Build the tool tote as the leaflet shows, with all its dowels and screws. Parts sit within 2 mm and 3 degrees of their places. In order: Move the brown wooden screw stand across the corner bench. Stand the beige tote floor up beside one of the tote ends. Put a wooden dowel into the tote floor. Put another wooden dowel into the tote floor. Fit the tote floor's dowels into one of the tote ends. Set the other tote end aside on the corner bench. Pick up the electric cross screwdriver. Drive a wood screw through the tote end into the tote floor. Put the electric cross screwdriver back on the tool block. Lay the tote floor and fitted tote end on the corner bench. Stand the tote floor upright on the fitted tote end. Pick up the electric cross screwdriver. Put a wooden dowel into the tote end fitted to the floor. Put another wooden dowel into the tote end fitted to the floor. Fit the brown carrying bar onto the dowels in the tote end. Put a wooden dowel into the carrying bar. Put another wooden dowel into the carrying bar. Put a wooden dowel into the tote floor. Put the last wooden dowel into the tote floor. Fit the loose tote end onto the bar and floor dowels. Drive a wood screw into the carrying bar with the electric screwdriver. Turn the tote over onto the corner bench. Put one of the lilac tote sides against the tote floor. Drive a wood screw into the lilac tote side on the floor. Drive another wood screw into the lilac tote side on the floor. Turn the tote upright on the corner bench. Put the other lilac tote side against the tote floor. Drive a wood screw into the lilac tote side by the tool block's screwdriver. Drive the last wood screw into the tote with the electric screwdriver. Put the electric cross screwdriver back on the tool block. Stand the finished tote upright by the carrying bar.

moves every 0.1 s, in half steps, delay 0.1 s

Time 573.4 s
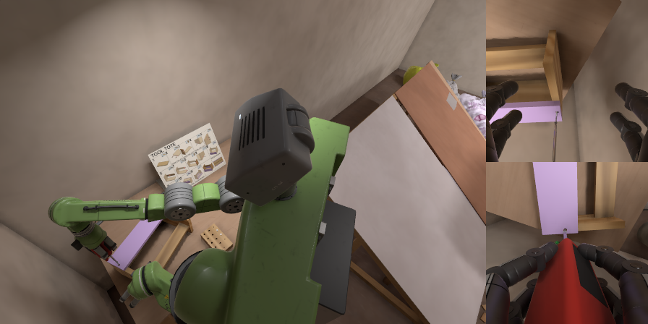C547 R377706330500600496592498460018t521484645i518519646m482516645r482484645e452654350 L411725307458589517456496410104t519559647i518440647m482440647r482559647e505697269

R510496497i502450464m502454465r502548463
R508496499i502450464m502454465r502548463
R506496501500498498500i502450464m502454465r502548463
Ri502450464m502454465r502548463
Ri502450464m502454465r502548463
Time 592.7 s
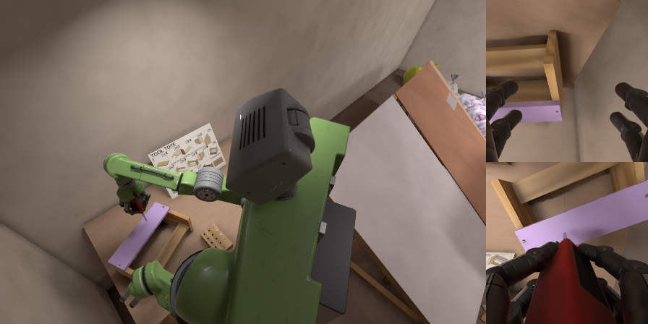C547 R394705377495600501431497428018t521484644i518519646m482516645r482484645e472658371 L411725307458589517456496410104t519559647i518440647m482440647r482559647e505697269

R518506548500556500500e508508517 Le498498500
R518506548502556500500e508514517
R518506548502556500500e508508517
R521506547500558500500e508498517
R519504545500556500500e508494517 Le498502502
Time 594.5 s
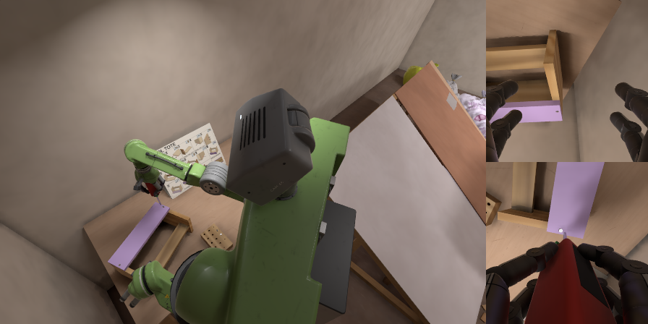C547 R401709401498600505401498514018t521484644i518519646m482516645r482484645e476660380 L411725307458589517456496410104t519559647i518440647m482440647r482559647e505697269

hold
R508500497498500502500
R513500495
R517502496
R514502498
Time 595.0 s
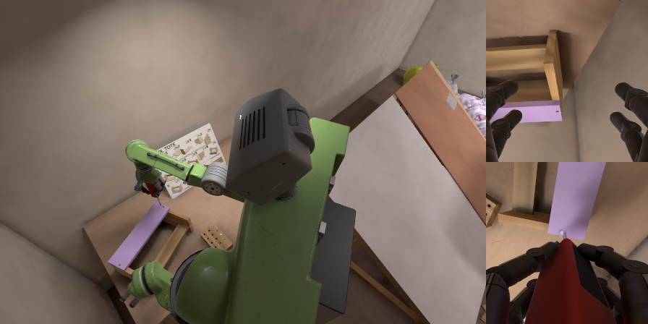C547 R402710400498600504401497514018t521484644i518519646m482516645r482484645e478661379 L411725307458589517456496410104t519559647i518440647m482440647r482559647e505697269

R510500499498500500500
hold
hold
hold
R500502500
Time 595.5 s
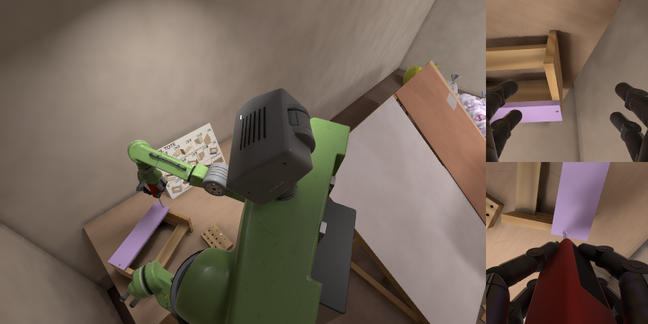C547 R404710400498600503401498514018t521484644i518519646m482516645r482484645e479661379 L411725307458589517456496410104t519559647i518440647m482440647r482559647e505697269

R500508502502500500500
R502510502
R504506500
R504506498
hold
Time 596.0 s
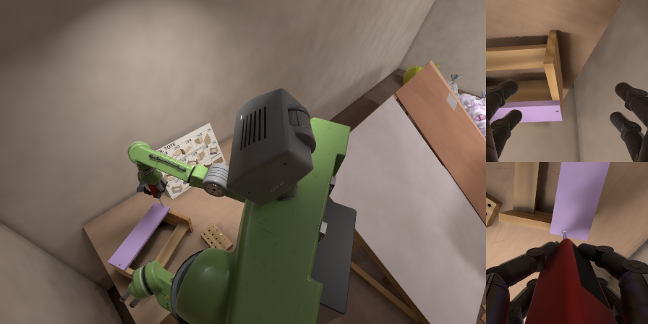C547 R404712401498600504401497514018t521484644i518519646m482516645r482484645e479662379 L412725307458589517456496410104t519559647i518440647m482440647r482559647e505697269

hold
R504508498
R508514499
R510514497
R512520497
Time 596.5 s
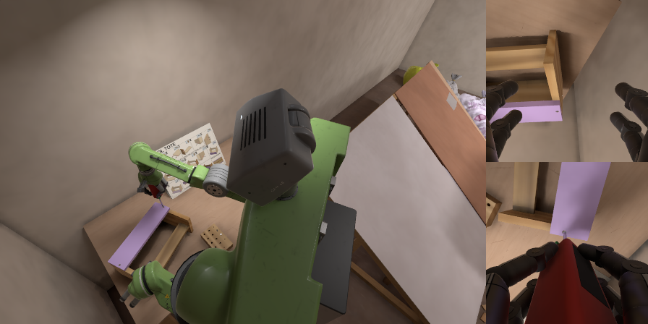C547 R404712401497600504401497514018t521484644i518519646m482516645r482484645e479663379 L411725307458589517456496410104t519559647i518440647m482440647r482559647e505697269

R512524497
R512528497
R510530499
hold
R508530501
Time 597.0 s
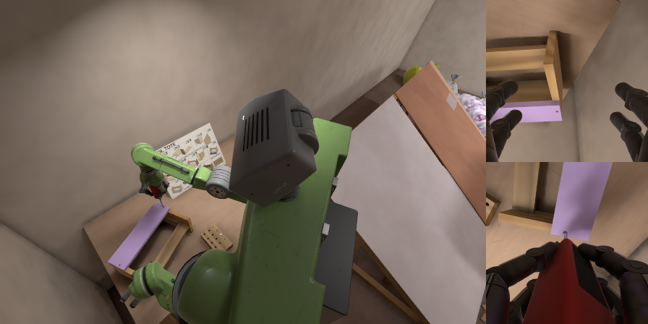C547 R405712400495600505401495513018t521484644i518519646m482516645r482484645e481664379 L412725307458589517456496410104t519559647i518440647m482440647r482559647e505697269

hold
R508532501
hold
hold
R508532501
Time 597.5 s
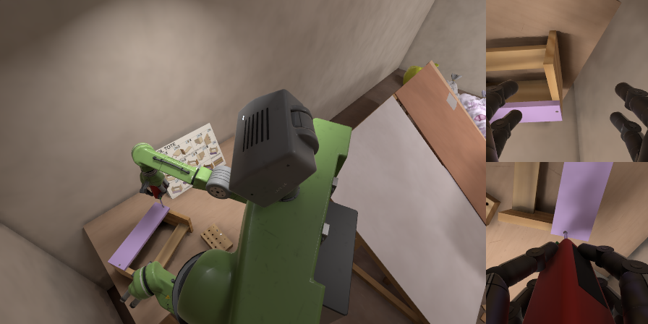C547 R405713400495600505401494512018t521484644i518519646m482516645r482484645e481664379 L412725307458589517456496410104t519559647i518440647m482440647r482559647e505697269

hold
R508532501
R508534501
hold
hold
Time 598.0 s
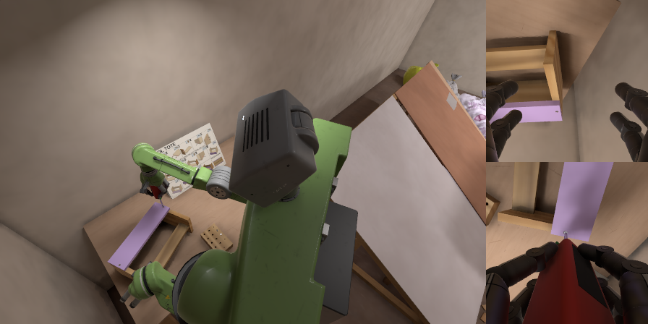C547 R405713400495600505401494512018t521484644i518519646m482516645r482484645e482664379 L412725307458589517456496410104t519559647i518440647m482440647r482559647e505697269

R508534501
hold
hold
R508536501
hold
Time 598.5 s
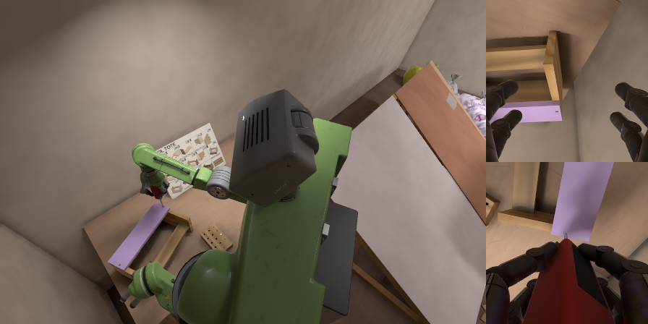C547 R405713400495600505401494512018t521484644i518519646m482516645r482484645e482664379 L412725307458589517456496410104t519559647i518440647m482440647r482559647e505697269

hold
hold
hold
R506536501
hold
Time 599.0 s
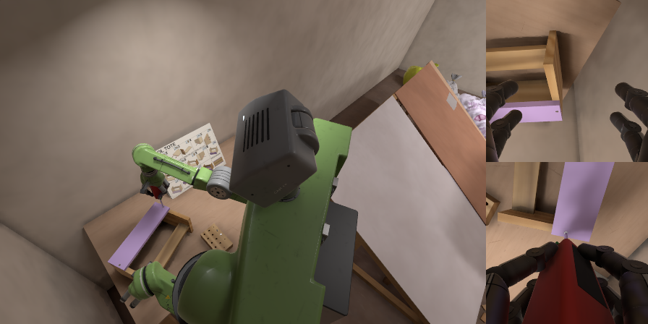C547 R405713400495600505401494512018t521484644i518519646m482516645r482484645e482665379 L412725307458589517456496410104t519559647i518440647m482440647r482559647e505697269

R508536501
hold
hold
hold
R506536503
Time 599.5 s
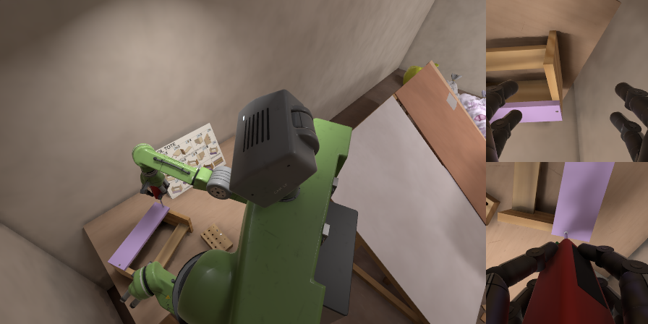C547 R405713400495600505401494512018t521484644i518519646m482516645r482484645e482665379 L412725307458589517456496410104t519559647i518440647m482440647r482559647e505697269

R504538502
hold
R506540503
hold
R504540502
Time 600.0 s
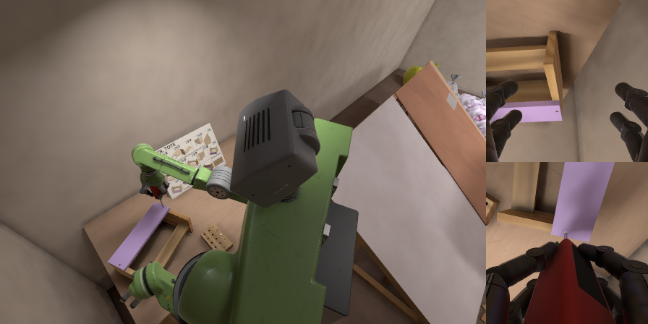C547 R405714400495600504401495512018t521484644i518519646m482516645r482484645e481665379 L412725307458589517456496410104t519559647i518440647m482440647r482559647e505697269

hold
hold
hold
hold
hold
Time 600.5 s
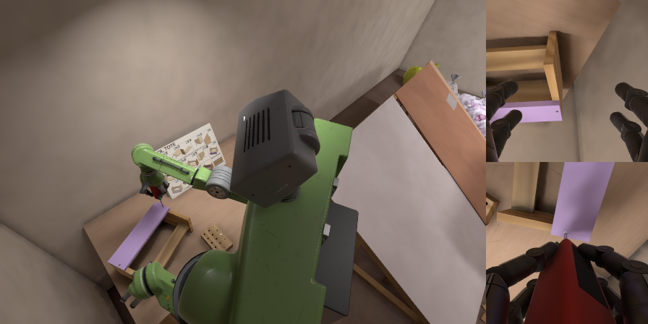C547 R405714400495600504401495512018t521484644i518519646m482516645r482484645e481664379 L412725307458589517456496410104t519559647i518440647m482440647r482559647e505697269

hold
R506534503 L499504508500492498500t500496500i500505500m500504500r500496500
R504528502 L501508512498484498500t500490500i500510500m500510500r500490500
R500516502 L502516518496470496500t500489500i500512500m500511500r500489500
R498500502 L505522527496458496500i500512500m500511500r500489500
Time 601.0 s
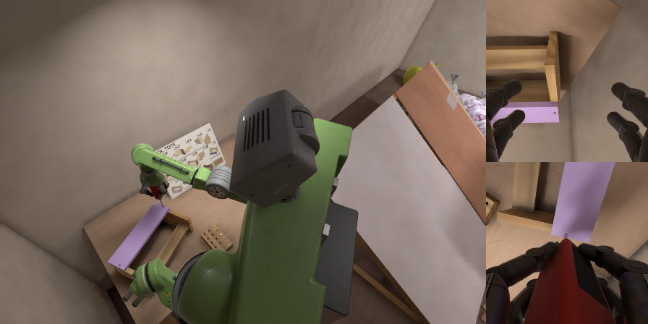C547 R405714400496600504401495511018t521484644i518519646m482516645r482484645e481664379 L412726308457589513463496407091t519553647i518446647m482446647r482553647e504697269

R496478504 L508526531496446498500t500495500i500512500m500511500r500489500e464504498
R498454504 L512528534496440502500t500496500i500512500m500512500r500489500e459506505
R502430504500504500500 L516530534497438508500t500495500i500512500m500512500r500489500e458508511
R509424505500506498500e489464505 L518532532498440514500t500493500i500512500m500512500r500488500e464506518
R524432515499510494500e491474511 L518534532499442522500t500492500i500510500m500511500r500489500e467508522
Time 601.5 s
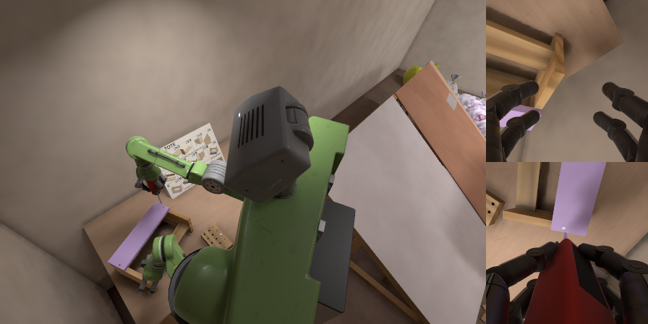C547 R403706401498600504401497514018t521484644i518519646m482516645r482484645e479658380 L414733315456589491507493400067t519545647i518462647m482461647r482539647e495698269

R537444530499516490500e494478515 L518534534499446528500t500490500i500505500m500505500r500495500e471508527
R553462546501522488500e508486519 L516534536502452534500t500488500i500504500m500505500r500496500e475510527
R564474558505526491500e524494517 L516534536506456539500t500496499i500507499m500507499r500493499e481510528
R573484563510526501500e545514511 L518534534511462544500t500486496i500523493m500524493r500476493e490508517
R573484563515522512500e532512504 L520534533515468546500t500498499i500502499m500502499r500498499e491512523
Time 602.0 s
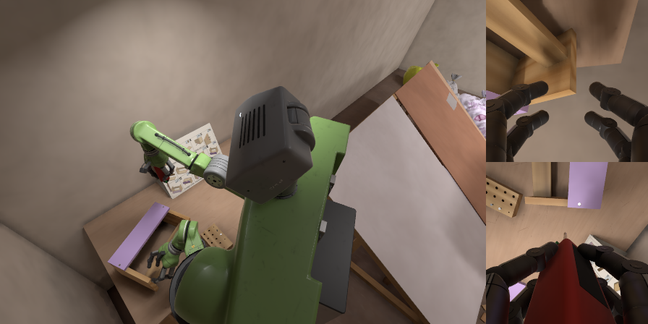C547 R415694412505600505405503531018t521484644i518519646m482516645r482484645e481654383 L418742324442574466555505416041t519531647i518474646m482474646r482527647e488700275

R569486562519518524500e567556498 L520536533518476548500t500498501i500494501m500495501r500505501
R559488561522514535500 L518534532522482551500t500503502
R548494558523510541500 L519536530528488554500i500493502
R532498556521508543500 L519536530532496552500
R520500551519506541500e545588495 L517538528539504549500e502508502
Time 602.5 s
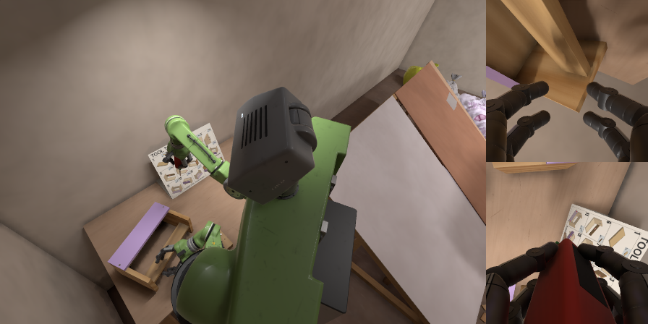C547 R429691429479595523414471542018t521484644i518519646m482516645r482484645e498669382 L422751333420549465557546432040t519528647i518472647m482473646r482527647e486704281

R515500544518506536500 L515538528543510547500
R511498529515504528500 L515536526545516544500
R506496515510502519500 L515534524546522538500
R504496504 L514534522549528532500
R502498498502500502500 L512534521549530528500
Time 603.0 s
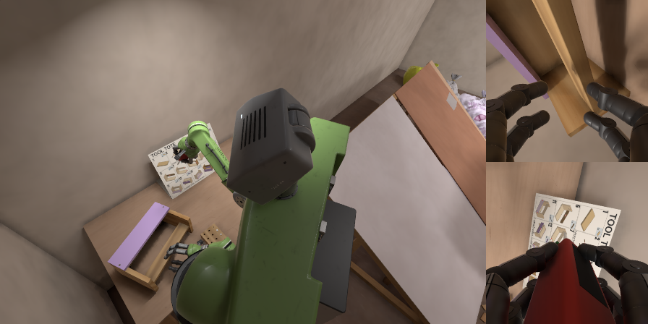C547 R431691438457584534426446540018t521484644i518519646m482516645r482484645e507685380 L425759342403522490524585453040t519528647i518472647m482473646r482528647e487707281

R502496496 L512532520548534520500
L510530519547538514500
L510528515543538509500
L508524515538536506500
L507516511528528503500
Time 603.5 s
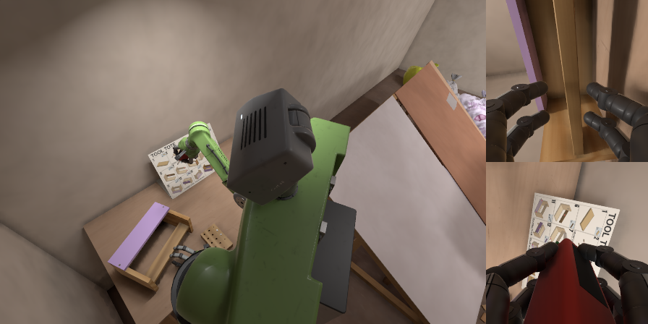C547 R431691438457583535426445539018t521484644i518518646m482516645r482484645e508686380 L428767349403504525501599488040t519528647i518472647m482473646r482528647e487710277

L504512504518518500500
L502504502510510499500
hold
hold
hold
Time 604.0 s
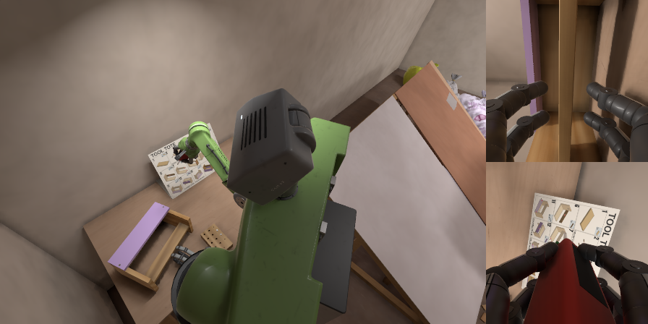C547 R431691438457583534426445539018t521484644i518518646m482516645r482484645e508686380 L428769350407500537500600500040t519528647i518472647m482473646r482528647e487711276

hold
L500500496
L499500494
L499500494
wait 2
L494496501
